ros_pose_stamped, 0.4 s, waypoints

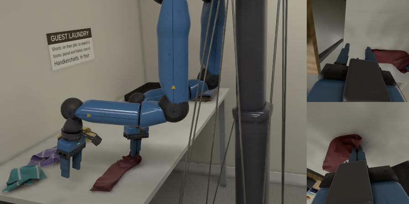R 353 40 36, 9 14 -99, -56 -81 -16, 7. L 421 351 107, 21 1 -98, 6 -100 0, 50. Base. Camera -318 1105 601, 45 -85 -27, -89 -45 -8
right_pose: {position: {x: 0.3534, y: 0.0403, z: 0.0363}, orientation: {x: -0.952, y: 0.295, z: -0.021, w: 0.079}}
right_gripper: {position: 0.0068}
left_pose: {position: {x: 0.4208, y: 0.3511, z: 0.1065}, orientation: {x: -0.994, y: -0.032, z: -0.105, w: 0.002}}
left_gripper: {position: 0.0503}
base: {forward: 0.0000, left: 0.0000, turn_left: 0.000}

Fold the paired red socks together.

right_pose: {position: {x: 0.3545, y: -0.0203, z: 0.0615}, orientation: {x: -0.962, y: 0.265, z: -0.015, w: 0.064}}
right_gripper: {position: 0.0070}
left_pose: {position: {x: 0.4208, y: 0.3508, z: 0.1065}, orientation: {x: -0.994, y: -0.032, z: -0.104, w: 0.003}}
base: {forward: 0.0000, left: -0.0002, turn_left: 0.000}
